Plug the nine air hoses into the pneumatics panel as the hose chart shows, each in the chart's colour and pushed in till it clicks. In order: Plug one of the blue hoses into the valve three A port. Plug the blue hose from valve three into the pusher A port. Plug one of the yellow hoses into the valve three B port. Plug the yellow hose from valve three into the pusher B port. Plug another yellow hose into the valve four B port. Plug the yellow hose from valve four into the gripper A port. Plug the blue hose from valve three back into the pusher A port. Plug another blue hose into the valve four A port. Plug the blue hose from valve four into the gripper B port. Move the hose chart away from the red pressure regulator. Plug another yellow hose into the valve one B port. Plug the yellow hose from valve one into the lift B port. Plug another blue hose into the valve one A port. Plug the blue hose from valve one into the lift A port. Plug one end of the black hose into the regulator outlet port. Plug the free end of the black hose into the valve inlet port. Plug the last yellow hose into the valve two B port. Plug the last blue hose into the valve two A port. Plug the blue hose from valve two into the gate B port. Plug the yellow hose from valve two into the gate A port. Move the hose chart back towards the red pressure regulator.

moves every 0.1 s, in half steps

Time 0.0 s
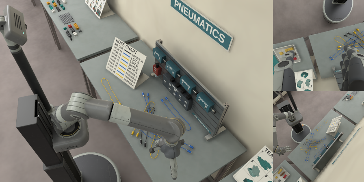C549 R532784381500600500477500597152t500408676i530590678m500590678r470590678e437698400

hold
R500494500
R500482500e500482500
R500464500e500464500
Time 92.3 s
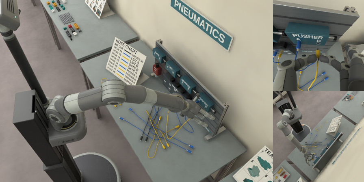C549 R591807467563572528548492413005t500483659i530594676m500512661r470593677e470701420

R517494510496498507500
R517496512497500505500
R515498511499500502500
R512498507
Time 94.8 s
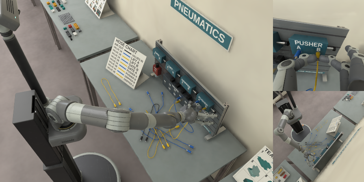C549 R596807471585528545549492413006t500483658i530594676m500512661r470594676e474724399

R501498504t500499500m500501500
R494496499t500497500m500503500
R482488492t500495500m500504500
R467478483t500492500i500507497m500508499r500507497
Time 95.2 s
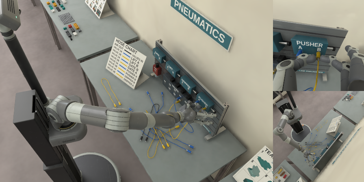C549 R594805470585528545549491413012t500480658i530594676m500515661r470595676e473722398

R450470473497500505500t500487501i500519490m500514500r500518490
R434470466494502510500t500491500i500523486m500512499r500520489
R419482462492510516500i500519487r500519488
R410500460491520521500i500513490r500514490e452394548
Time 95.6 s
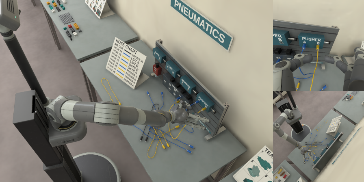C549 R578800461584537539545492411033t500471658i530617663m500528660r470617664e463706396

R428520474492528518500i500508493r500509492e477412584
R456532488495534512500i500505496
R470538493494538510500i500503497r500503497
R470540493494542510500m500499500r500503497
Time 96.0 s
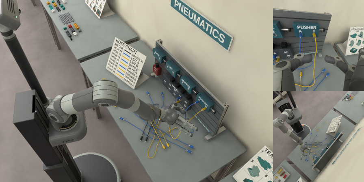C549 R568807458588546516522492403035t500470658i530624658m500528660r470620661e462694413

R466540494496544509500r500503497
R464544496496544509500r500503497
R464548496496546509500r500503497
R464550494498550509500r500503497
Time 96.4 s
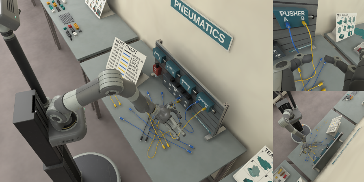C549 R560817456585551486489491401034t500470658i530624657m500527660r470618663e466694429

R462550495498552511500r500503497
R458554496499556513500
R457558494501558512500
R455562494501560512500
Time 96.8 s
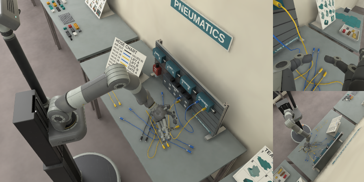C549 R551829453567558455451490413034t500470658i530624657m500527660r470615665e472702445

R455562492503564512500r500506495
R455564492505564511500
R455566492507564511500t500504499m500496500r500509492
R459568493509564510500t500505499m500495500
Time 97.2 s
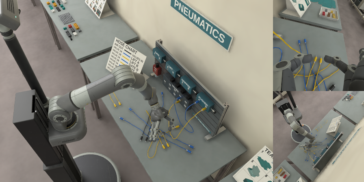C549 R540843451535565433417488445031t500471658i530624657m500526660r470619662e478714456

R469572497508560508500t500505500
R496576509506544507500t500499500m500499500e530592513
R524574521503524503500t500504498i500498502m500492496r500503497e526596514
R529554518502510501500t500501500i500501500m500499500r500505496
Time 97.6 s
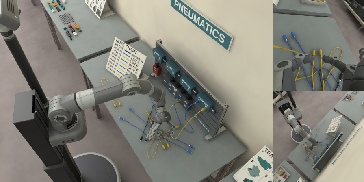C549 R540859453512569428406486470022t500474657i530624657m500520658r470620661e484734460

R522530513t500504498i500499502m500493497r500503497
R512512505t500510496i500494505m500486494r500500499
R505504503t500500501i500499500m500503502r500505496
R502502501i500502498r500505496
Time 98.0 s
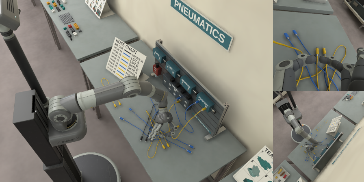C549 R543862454512569429406486470012t500479656i530621660m500514657r470619662e485740461

R500502502500500500500r500505496
R500500500r500504496
Rt500499500
Rr500502498
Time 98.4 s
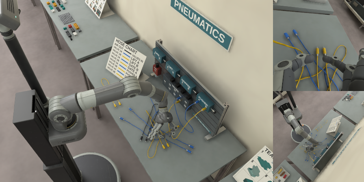C549 R543862454512569429406486470023t500476658i530625656m500522660r470621660e485740461

Rr500504496
R500502498
R501510487500498500500
R505522476
R505536468500496498500
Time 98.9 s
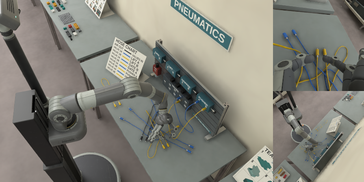C549 R543865452513569429406486470023t500475658i530625656m500522660r470622660e486741460

R505542468r500505496
R503536479
R503526493502498500500r500503497
R500516500
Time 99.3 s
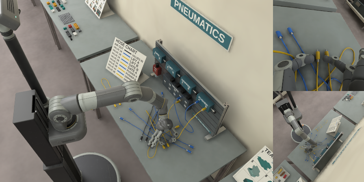C549 R544872447514569429406486468023t500475658i530625656m500522660r470625656e487747459

hold
R500502500
hold
hold
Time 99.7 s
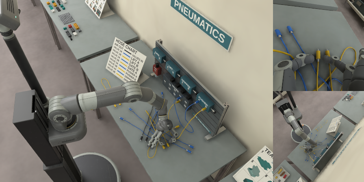C549 R544873447515569429406487468023t500476658i530625656m500522660r470625656e487747459

hold
hold
R498504500498500500500
R499508502t500504501m500496500
Rt500505500m500495500
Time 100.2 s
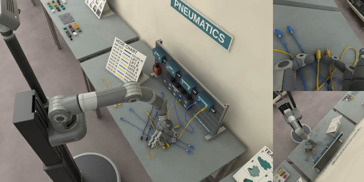C549 R544874448515568429406487468020t500477658i530625656m500521660r470625656e487748460

R498506500m500495500
Rt500504500m500495500
Rm500495500
Rt500503500m500495500
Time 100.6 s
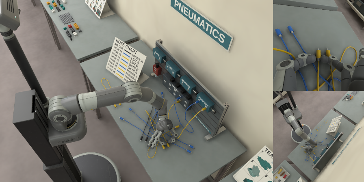C549 R544874448515569429406487468011t500480658i530625656m500515660r470625656e487748460

Rt500503500m500495500
Rt500504500m500501500
Rt500504500m500502500
Rt500502499i500498501m500494497r500498502
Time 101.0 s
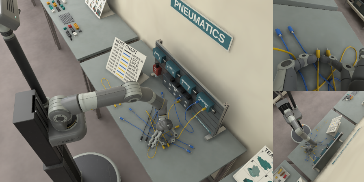C549 R544874448515569429406487468008t500483658i530625657m500514660r470625656e487748460

Ri500496503r500496504
R498496499i500495504r500495505
R495484497t500502498i500497503m500493497
R486466491t500504498i500497503m500493497r500498502
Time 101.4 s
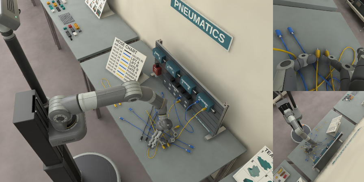C549 R543872447515569429406486468006t500481658i530620660m500511660r470621661e487746459

R476454485i500496503m500493497r500499501
R476458485t500505498i500494505m500492496r500498502e495452481
R483470488t500506497i500494505m500491495r500497502
R492484494t500507497i500495504m500490495r500497502
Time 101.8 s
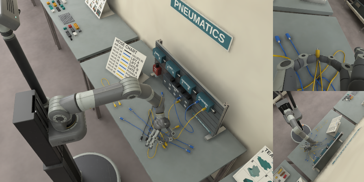C549 R539864444515569429406487467006t500482658i530615665m500511660r470618663e486736456

Ri500495503m500489494r500498502
R498498500t500508496i500496502r500493505
Ri500495503m500488493r500492506
Ri500493504m500487493r500494504
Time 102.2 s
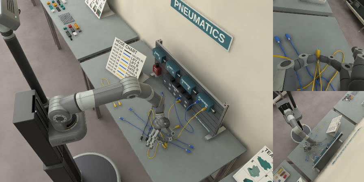C549 R538863444515569429406486468006t500482658i530609669m500511660r470611668e485735456

Rt500509495i500493504m500486492r500495503
Ri500493504r500496503
Rt500510494i500495503m500485491r500494503
Ri500495503m500484491r500494503
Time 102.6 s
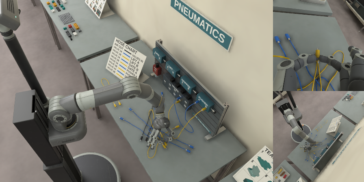C549 R538863444515569429406486468006t500482658i530601673m500511660r470605671e485735456

R499494502t500511493i500495502m500484490r500497502
R496482509498500500500i500496502r500494503
R488462519496500499500
R477436532491498498500i500498501r500496502
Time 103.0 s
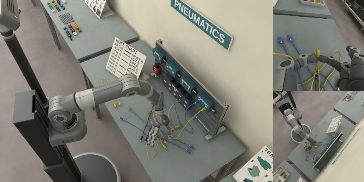C549 R536857447515567427406486468006t500482658i530597675m500511660r470599675e484732458

R469414544489498498500t500512493i500498501m500482489r500497501
R465402552487500497500t500513492m500480487r500497501
R465396553487500497500t500514492i500501500m500479487r500498501e462438540
R463392554487498497500t500515491i500503499m500478486r500501499e459440536
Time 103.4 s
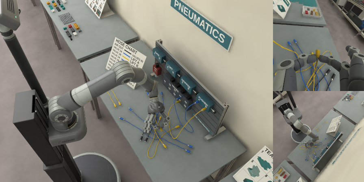C549 R529835459519560422407486467006t500482659i530596676m500511660r470597676e477717466

R465390552485498497500i500504498r500503498e455440537
R466390549485498497500t500516490i500504498m500477485r500504498e453442536
R470390546487496497500i500504498m500477484r500505498e449442529
R473386541489494496500m500476484e445440519
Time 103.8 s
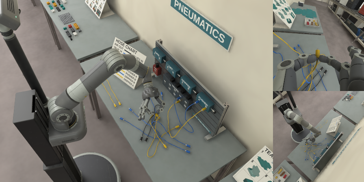C549 R522810469524552418408485464006t500482659i530601673m500511660r470602673e466703473

R473382535489492496500t500517489i500502499m500475483r500502499e443438511
R476382530489488498500e443438501
R482380527491486498500e440436492
R486378520493484497500t500518488m500474481r500499500e436436482
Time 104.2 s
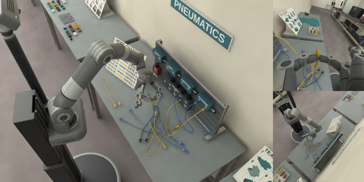C549 R518784476533547418412485455005t500482659i530602673m500511661r470602673e453688473

R487378515495482497500t500519488i500499500m500473481e434436473
R490378511495480497500e432438465
R492376508495480497500t500520487i500498501m500472480r500499501e429442459
R493376506495480497500e426450458
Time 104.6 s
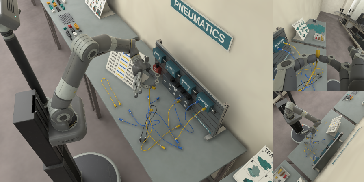C549 R516760478546544423419485444005t500482659i530601673m500511661r470601673e437674465

R495376505495480497500t500520486i500498501m500471478r500498501e427456460
R493378506495482495500e430462463
R493378506494482493500t500521485i500498501m500469477r500497501
R493376506492482494500
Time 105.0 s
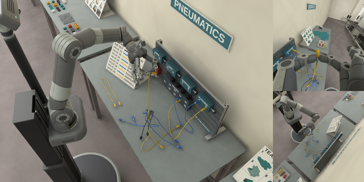C549 R515729480560539430429486431005t500482659i530599674m500511661r470598674e420665456

R494376508492484494500t500522484i500498501m500468475r500498501
R494378508494486491500
R496378507493486489500i500498501m500467474r500498501
R495378505491486490500
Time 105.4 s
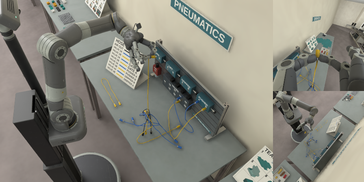C549 R514701482570532436437486424005t500482659i530597675m500511661r470597675e407661450

R493382506491486490500t500523483i500498501r500498501
R493390506493486489500
R495410505494490491500
R497440503497494495500
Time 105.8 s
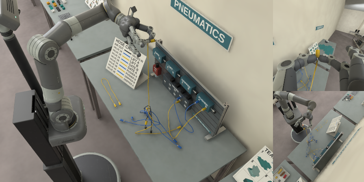C549 R512679483577524441442486420005t500482659i530596676m500511661r470595676e398660447

R500468502497496497500
R500488500
hold
R500500500
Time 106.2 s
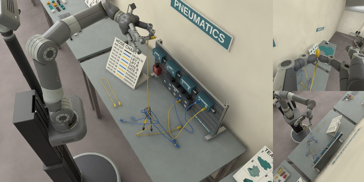C549 R512676483578523441443485419005t500482659i530596676m500511661r470595676e397660446

hold
hold
hold
hold
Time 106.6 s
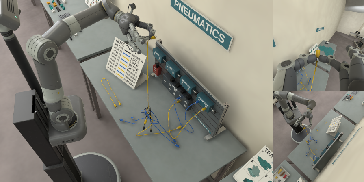C549 R512676483578523441443485419005t500482659i530596676m500511661r470595676e397660446

hold
hold
hold
hold
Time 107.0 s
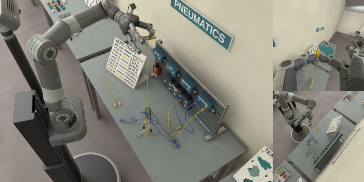C549 R512676483578523441443485419005t500482659i530596676m500511661r470595676e397660446

hold
hold
hold
hold
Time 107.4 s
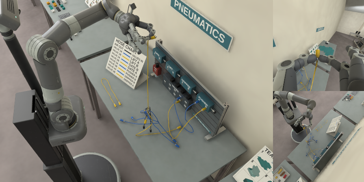C549 R512676483578523441443485419005t500482659i530596676m500511661r470595676e397660446

hold
hold
hold
hold
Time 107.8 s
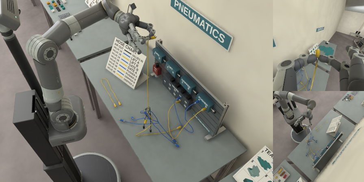C549 R512676483578523441443485419005t500482659i530596676m500511661r470595676e397660446

hold
hold
hold
hold
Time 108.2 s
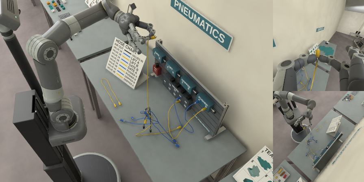C549 R512676483578523441443485419005t500482659i530596676m500511661r470595676e397660446

hold
hold
hold
hold
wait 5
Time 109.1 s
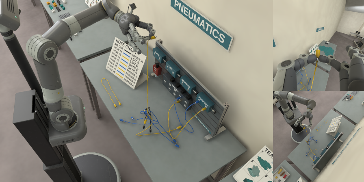C549 R512676483578523441443485419005t500482659i530596676m500511661r470595676e397660446

hold
hold
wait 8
Rt500523482i500499500m500468475
hold
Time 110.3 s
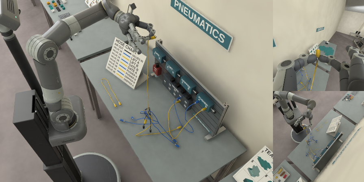C549 R512676483578523441443485419005t500482659i530595676m500511661r470595676e397660446

hold
hold
hold
hold
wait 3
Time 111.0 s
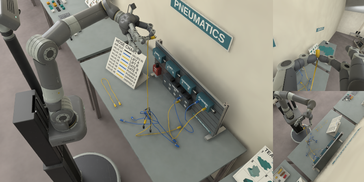C549 R512676483578523441443485419005t500482659i530595676m500511661r470595676e397660446

hold
hold
hold
hold
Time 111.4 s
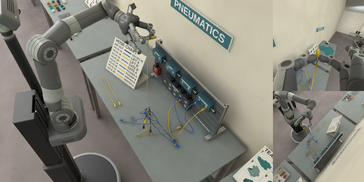C549 R512676483578523441443485419005t500482659i530595676m500511661r470595676e397660446

hold
hold
hold
hold
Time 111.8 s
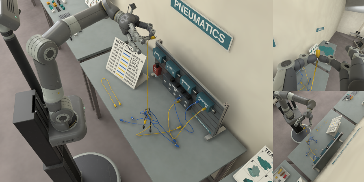C549 R512676483578523441443485419005t500482659i530595676m500511661r470595676e397660446

hold
hold
hold
hold
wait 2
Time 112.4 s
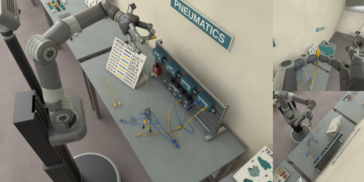C549 R512676483578523441443485419005t500482659i530595676m500511661r470595676e397660446

hold
hold
hold
hold
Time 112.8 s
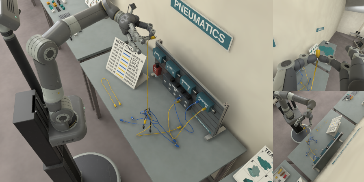C549 R512676483578523441443485419005t500482659i530595676m500511661r470595676e397660446

hold
hold
hold
hold
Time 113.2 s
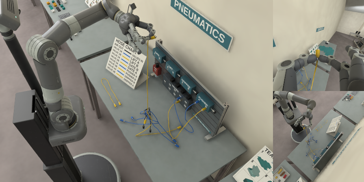C549 R512676483578523441443485419005t500482659i530595676m500511661r470595676e397660446

hold
hold
hold
hold
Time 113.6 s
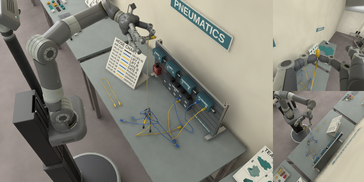C549 R512676483578523441443485419005t500482659i530595676m500511661r470595676e397660446

hold
hold
hold
hold
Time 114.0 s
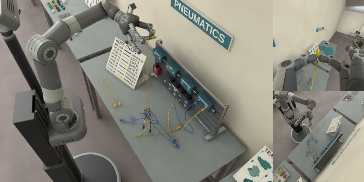C549 R512676483578523441443485419005t500482659i530595676m500511661r470595676e397660446

hold
hold
hold
hold
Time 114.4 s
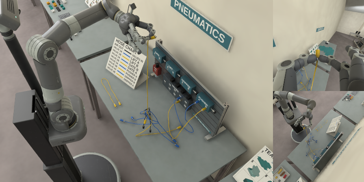C549 R512676483578523441443485419005t500482659i530595676m500511661r470595676e397660446

hold
hold
hold
hold
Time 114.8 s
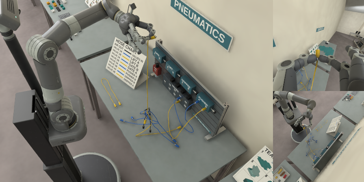C549 R512676483578523441443485419005t500482659i530595676m500511661r470595676e397660446

hold
hold
hold
hold
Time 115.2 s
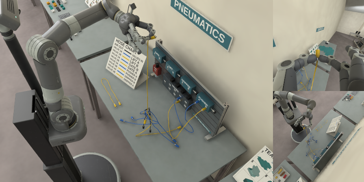C549 R512676483578523441443485419005t500482659i530595676m500511661r470595676e397660446

hold
hold
hold
hold
